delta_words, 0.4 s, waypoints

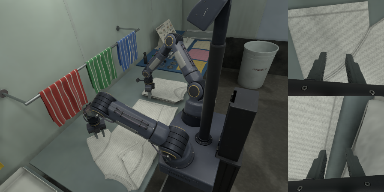R -47 886 1138, -1 100 0, 16 0 99, 34. L -386 888 751, 0 100 0, 95 0 32, 34. Base. Camera 1772, -7 61 79, 99 11 0

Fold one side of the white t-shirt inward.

R left 32 down 4 away 8 ccw 29 L left 32 down 3 away 12 cw 20 B500500500
